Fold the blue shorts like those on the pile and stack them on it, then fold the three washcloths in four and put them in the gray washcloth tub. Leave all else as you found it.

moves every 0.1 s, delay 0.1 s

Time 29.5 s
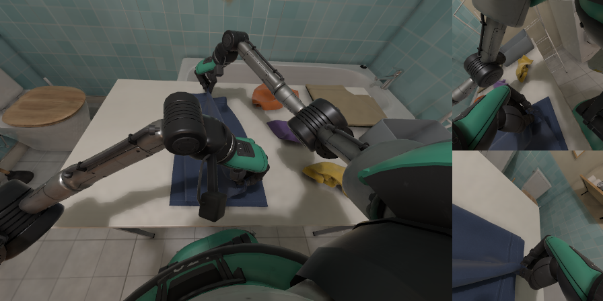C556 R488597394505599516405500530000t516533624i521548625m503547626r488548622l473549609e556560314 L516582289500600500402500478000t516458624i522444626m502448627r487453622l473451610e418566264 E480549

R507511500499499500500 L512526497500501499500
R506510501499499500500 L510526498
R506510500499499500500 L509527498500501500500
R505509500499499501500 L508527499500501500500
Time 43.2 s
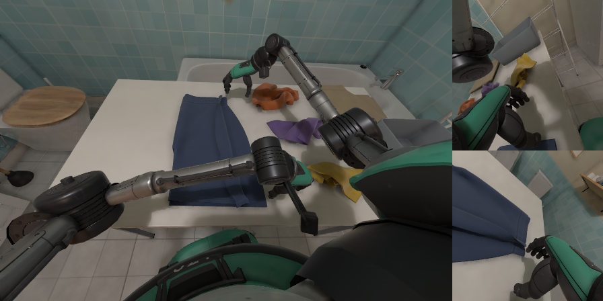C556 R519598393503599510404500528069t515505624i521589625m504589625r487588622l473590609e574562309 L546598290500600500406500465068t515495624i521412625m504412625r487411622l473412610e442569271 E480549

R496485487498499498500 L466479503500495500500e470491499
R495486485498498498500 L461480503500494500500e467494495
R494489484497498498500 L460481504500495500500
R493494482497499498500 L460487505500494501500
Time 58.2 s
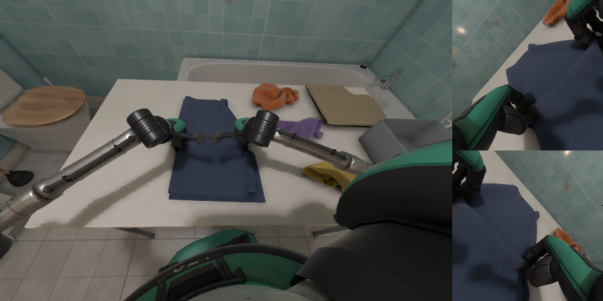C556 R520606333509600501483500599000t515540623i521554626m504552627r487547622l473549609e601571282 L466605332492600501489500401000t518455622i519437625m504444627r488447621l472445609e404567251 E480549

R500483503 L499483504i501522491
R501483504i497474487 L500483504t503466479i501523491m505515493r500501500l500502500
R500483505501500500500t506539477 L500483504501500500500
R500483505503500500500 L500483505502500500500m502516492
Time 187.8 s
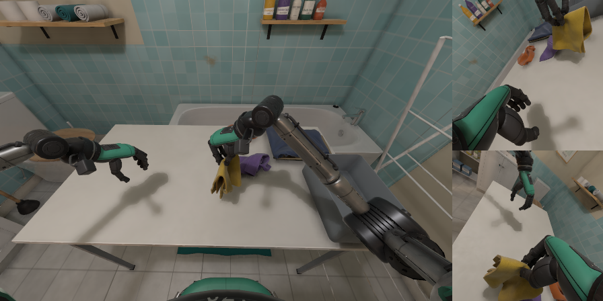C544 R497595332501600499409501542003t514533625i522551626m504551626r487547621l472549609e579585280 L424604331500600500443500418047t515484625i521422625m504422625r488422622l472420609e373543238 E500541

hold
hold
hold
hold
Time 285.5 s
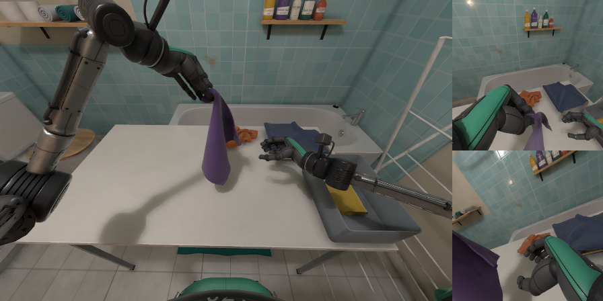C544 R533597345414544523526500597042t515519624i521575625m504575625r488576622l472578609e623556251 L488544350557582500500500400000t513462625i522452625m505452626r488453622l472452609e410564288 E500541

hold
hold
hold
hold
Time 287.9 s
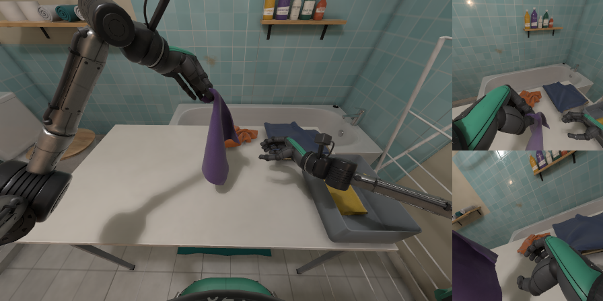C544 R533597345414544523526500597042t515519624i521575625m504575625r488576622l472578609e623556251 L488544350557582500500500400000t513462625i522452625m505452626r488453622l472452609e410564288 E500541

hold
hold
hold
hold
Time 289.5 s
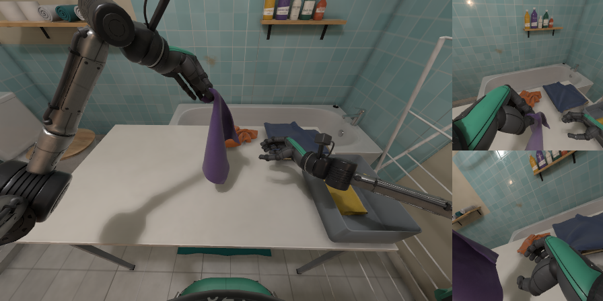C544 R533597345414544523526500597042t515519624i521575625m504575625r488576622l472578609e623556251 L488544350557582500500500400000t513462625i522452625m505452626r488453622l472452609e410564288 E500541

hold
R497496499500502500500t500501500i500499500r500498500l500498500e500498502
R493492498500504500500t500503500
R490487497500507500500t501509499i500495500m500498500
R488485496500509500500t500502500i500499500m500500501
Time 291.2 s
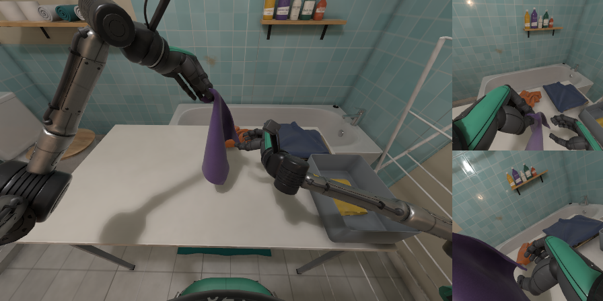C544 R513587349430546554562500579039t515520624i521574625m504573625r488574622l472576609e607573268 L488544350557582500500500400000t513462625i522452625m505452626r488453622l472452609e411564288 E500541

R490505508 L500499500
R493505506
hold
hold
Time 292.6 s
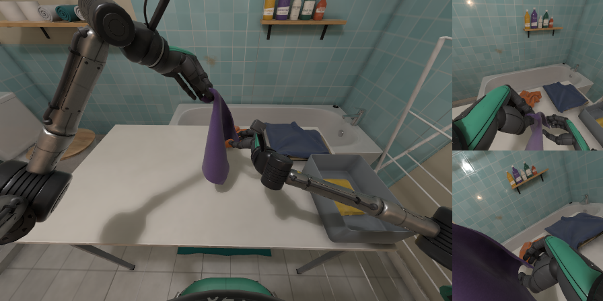C544 R509590352430546555562500579023t515526624i521564625m504564625r488562622l472565609e603576271 L488544350557582500500500400000t513462625i522452625m505452626r488453622l472452609e410564288 E500541

Rt500504500i500495500m500495500r500494500l500496500
Rt500504500i500495500m500495500l500496500
Rt500504500i500495500m500495500r500495500l500496500
Rt500504500i500495500m500495500r500495500l500496500
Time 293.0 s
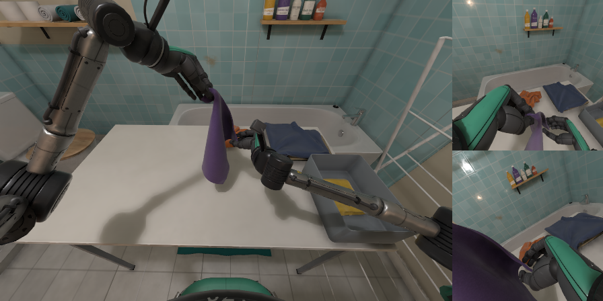C544 R509590352430546555562500579012t515531624i521558626m504558625r488556622l472560609e603576271 L488544350557582500500500400000t513462625i522452625m505452626r488453622l472452609e410564288 E500541

Rt500504500i500494500m500495500r500495500l500496500
Rt500504500i500494500m500495500r500495500l500495500
Rt500505500i500494499m500495500r500495500l500495500
Rt500505500i500494498m500495500l500495500
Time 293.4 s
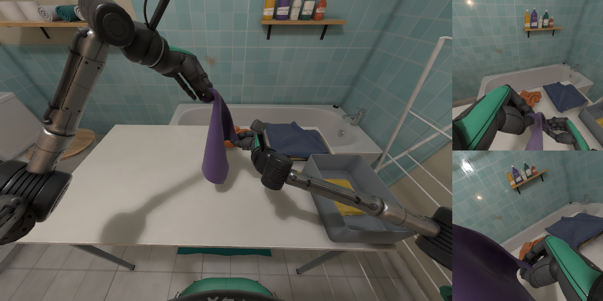C544 R509590352430546555562500579002t515535624i521552626m504552625r488550622l472554609e603576271 L488544350557582500500500400000t513462625i522452625m505452626r488453622l472452609e410564288 E500541

Rt500506500m500495500l500495500
Rt500507500
Rt501516495i499491497m501495498
Rt504533485i498482492m501490494
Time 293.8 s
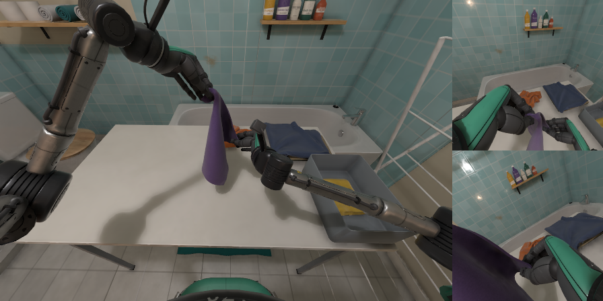C544 R509590352430546555562500579000t515536626i521551626m503549627r488547622l472549609e603576271 L488544350557582500500500400000t513462625i522452625m505452626r488453622l472452609e410564288 E500541

Rt506546472i496473486m502485491
hold
Ri497474486m503488493
hold
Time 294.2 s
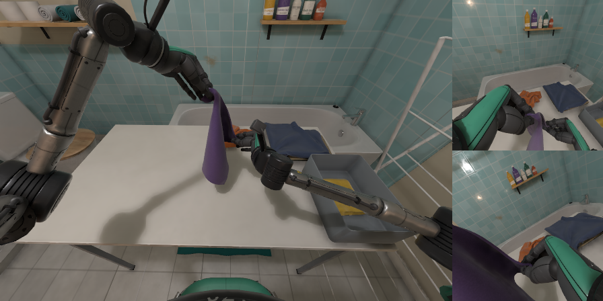C544 R509590352430546555562500579000t516540625i522549625m503547625r488547622l472549609e603576271 L488544350557582500500500400000t513462625i522452625m505452626r488453622l472452609e410564288 E500541

R501499499499499499500 L499500499
R502498498499498497500 L498501498500501501500
R504497497499496495500 L496502496500502503500
R505497495499494494500 L494503495500502504500
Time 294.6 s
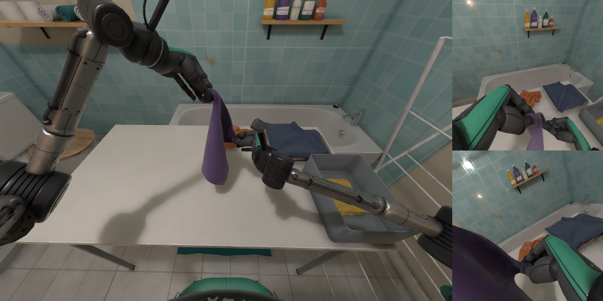C544 R509589351430549553560499580000t516540625i522550625m504547626r488547622l472549609e604574271 L488545349556583499499500400000t513462625i522452625m505452626r488453622l472452609e410564288 E500541

R506495494499492493500 L493504494500502504500
R506495494498492492500 L492505494501502504500
R506495494498492491500 L492505494501502504500
R505494493498492491500 L492505494500502504500
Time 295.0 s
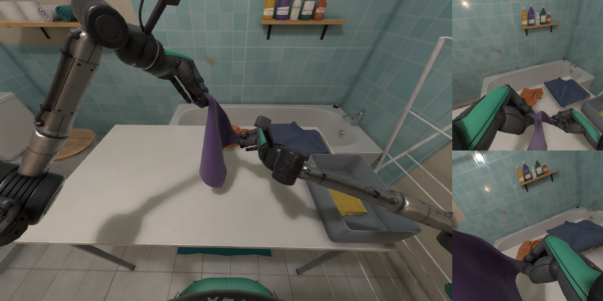C544 R512588349431558544551495586000t515541624i522550625m504547626r488547622l472549609e609568270 L484547347551586499496501400000t513462625i522452625m505452626r488453622l472452609e407564286 E500541

R506494494498493491500 L493505494500502504500
R506495494498493492500e509483500 L494506494500502504500
R505494493499492492500t506542474 L494506494500502504500
R505494494499492492500 L494506494501502505500
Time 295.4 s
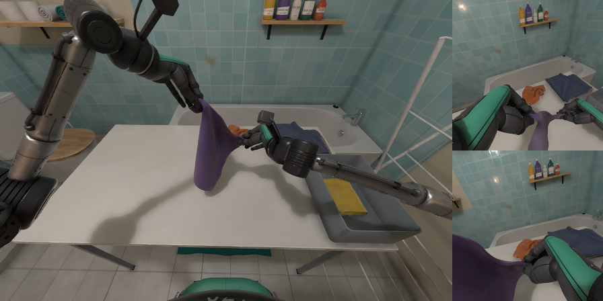C544 R514586346434566536541492591000t515541624i522550626m504547625r488547622l472549609e612563270 L481549344547588498494501400000t513462625i522452625m505452626r488453622l472452609e405564285 E500541

R504494494498492492500 L494506494501502505500
R504493493498492491500 L493507494500502504500
R504493493498492491500 L494507494500502504500
R504493494498492491500 L495506494501502504500
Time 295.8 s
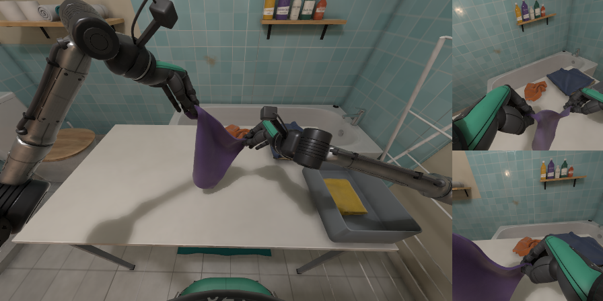C544 R516584343439574527529490595000t515541624i522550626m504547625r488547622l472549609e615557269 L478552342541591497491501400000t513462625i522452625m505452626r488453622l472452609e403564283 E500541

R503493494498492492500 L495507495501502504500
R503493494498492492500 L495507495500502504500
R503493494498492491500 L495507494500502504500
R502493494499492491500 L495508494500502504500
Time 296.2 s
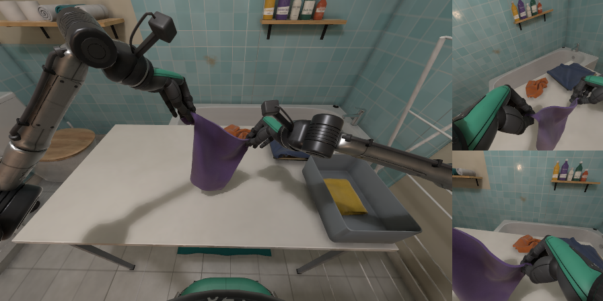C544 R518581340446582518517490598000t515542624i522550626m504547626r488547622l472549609e616553269 L476555340535594497488501401000t513462624i522452625m505452626r488453622l472452609e401565281 E500541

R502493493499492492500 L496508494500502504500
R502492493498492492500 L497508494501502505500
R502492494498493492500 L497508494501501505500
R501492494498493491500 L496508494500501504500
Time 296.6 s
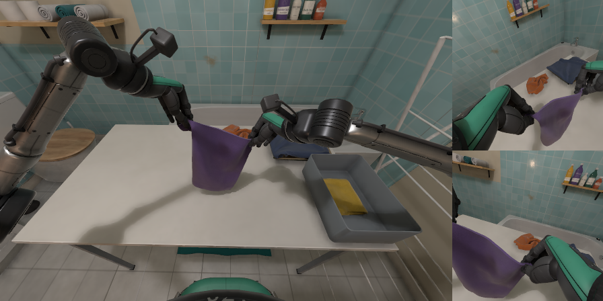C544 R519578337455589510504490599000t515542624i522550626m504547626r488547622l472549609e617549270 L474559337529596496485501401000t513462624i522452625m505452626r488453622l472452609e399565279 E500541

R500492493498492491500 L496508494500502504500
R500492493498492492500 L497508494501503504500
R501492493498492492500 L497509494501502504500
R501492493498492491500 L498509494500502504500
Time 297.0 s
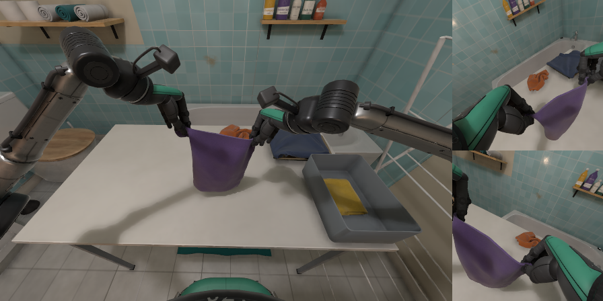C544 R520575334465594503492493599000t515542624i522550626m504547626r488547622l472549609e616547272 L472563335523597497483501402000t513462624i522452625m505452626r488453622l472452609e397565277 E500541

R500492494498492491500 L498509494500502504500
R499492494498492492500 L498508494500502504500
R500493494498493493500 L497508495501502504500
R500494495499495494500 L498506496501501503500
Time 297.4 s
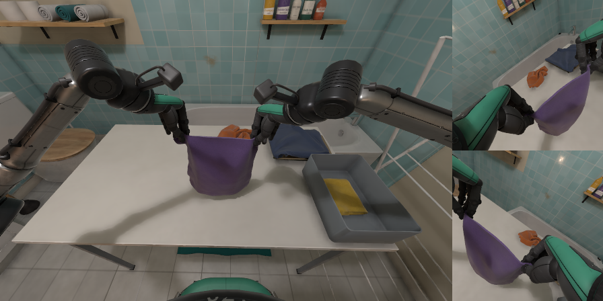C544 R521572331477597497479498598000t515543624i522551626m504547626r488547622l472549609e614544275 L471567332517598496480500402000t513462624i522452625m505452626r488453622l472452609e395566275 E500541

R500496496499496496500 L499504497500501502500
hold
R500499500500500499500
R500500500
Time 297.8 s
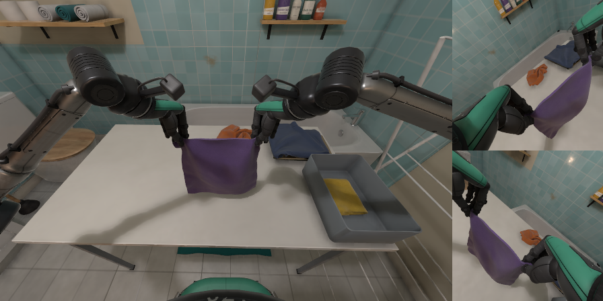C544 R521570329483598495474501596000t515543624i522551626m504547626r488547622l472549609e613543277 L471569331514599497478500402000t513462624i522452625m505452626r488453622l472452609e395566274 E500541

hold
hold
hold
hold
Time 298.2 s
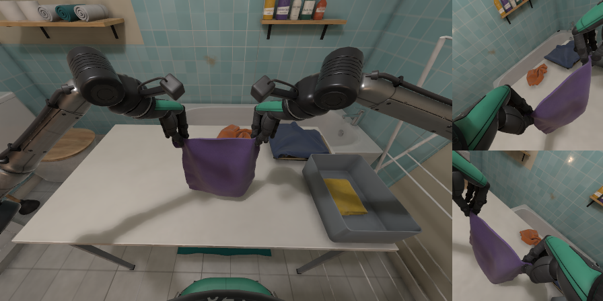C544 R521571329484599495474501597000t515543624i522551626m504547626r488547622l472549609e613543277 L471569331514599496478499402000t513462624i522452625m505452626r488453622l472452609e395566274 E500541

hold
L500500499
hold
hold
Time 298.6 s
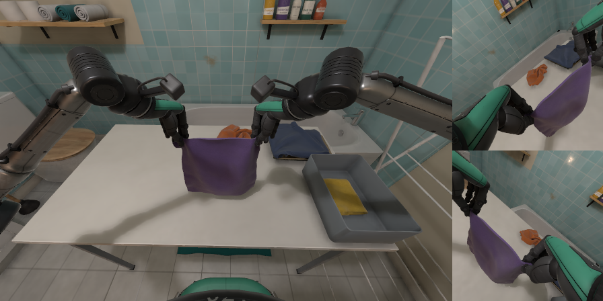C544 R521571329484599495474501597000t515543624i522551626m504547626r488547622l472549609e613543277 L471569331514599496478499402000t513462624i522452625m505452626r488453622l472452609e395566274 E500541

hold
hold
hold
hold
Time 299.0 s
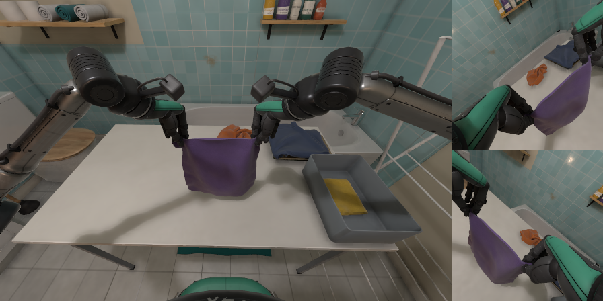C544 R521571329484599495474501597000t515543624i522551626m504547626r488547622l472549609e613543277 L471569331514599496478499402000t513462624i522452625m505452626r488453622l472452609e395566274 E500541

hold
hold
hold
hold
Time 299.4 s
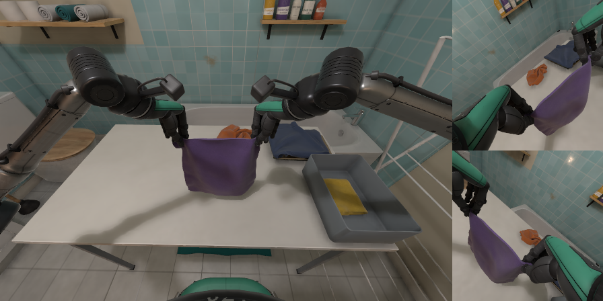C544 R521571329484599495474501597000t515543624i522551626m504548626r488547622l472549609e613543277 L471569331514599496478499402000t513462624i522452625m505452626r488453622l472452609e395566274 E500541

hold
hold
hold
hold
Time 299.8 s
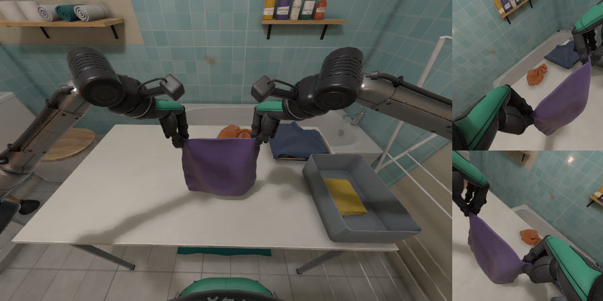C544 R521571329484599495474501597000t515543624i522551626m504548626r488547622l472549609e613543277 L471569331514599496478499402000t513462624i522452625m505452626r488453622l472452609e395566274 E500541

hold
hold
hold
hold
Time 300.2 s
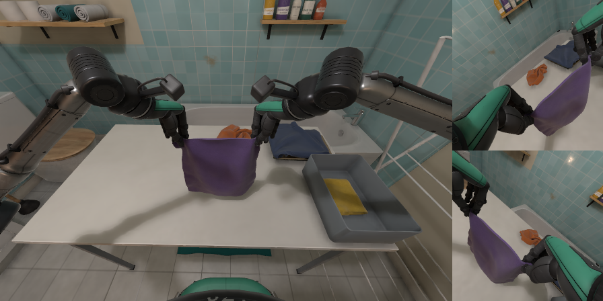C544 R521571329484599495474501597000t515543624i522551626m504548626r488547622l472549609e613543277 L471569331514599496478499402000t513462624i522452625m505452626r488453622l472452609e395566274 E500541

hold
hold
hold
hold
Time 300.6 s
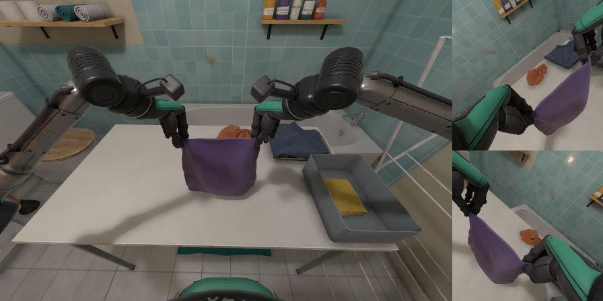C544 R521571329484599495474501597000t515543624i522551626m504548626r488547622l472549609e613543277 L471569331514599496478499402000t513462624i522452625m505452626r488453622l472452609e395566274 E500541

hold
hold
hold
hold
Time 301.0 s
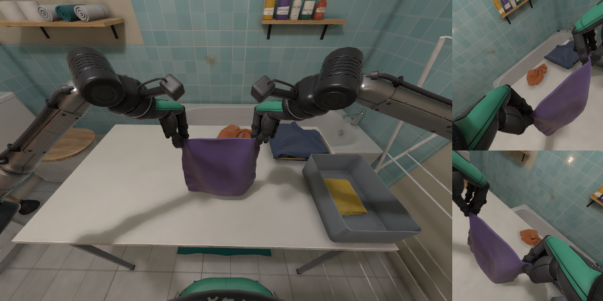C544 R521571329484599495474501597000t515543624i522551626m504548626r488547622l472549609e613543277 L471569331514599496478499402000t513462624i522452625m505452626r488453622l472452609e395566274 E500541

hold
hold
hold
hold
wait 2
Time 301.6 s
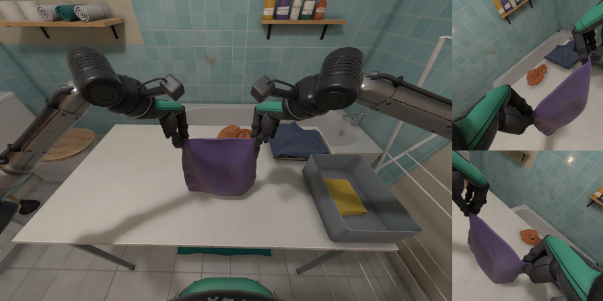C544 R521571329484599495474501597000t515543624i522551626m504548626r488547622l472549609e613543277 L471569331514599496478499402000t513462624i522452625m505452626r488453622l472452609e395566274 E500541

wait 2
R500504500e501498499 L500503500
R501508501 L499507500
R501513502 L499511501
R501516503 L499514502501499500500
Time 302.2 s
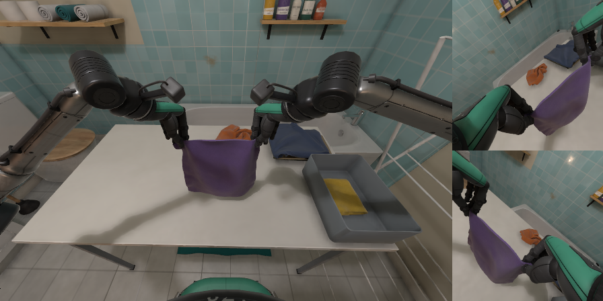C544 R521573330484599495474500597000t515543624i522551626m504548626r488547622l472549609e613543276 L470571331514599497478500402000t513462624i522452625m505452626r488453622l472452609e394567273 E500541

R502517503 L498516503
R502515504501500501500 L499515503
R501514506 L499514505
R501513508 L499512507
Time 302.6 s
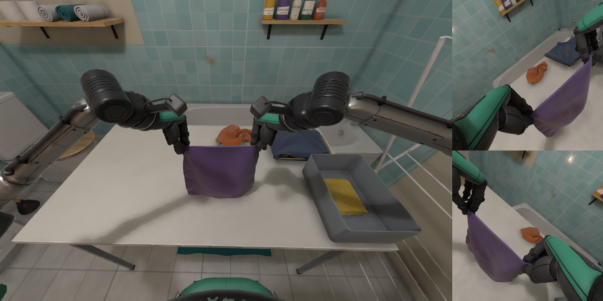C544 R522579331483598496474500597000t515543624i522551626m504547626r488547622l472549609e614545275 L470577332514599497479500402000t513462624i522452625m505452626r488453622l472452609e393568270 E500541

R501513510 L499512510
R500512512 L500512512
R500511514 L500511514
R500510515 L500511515
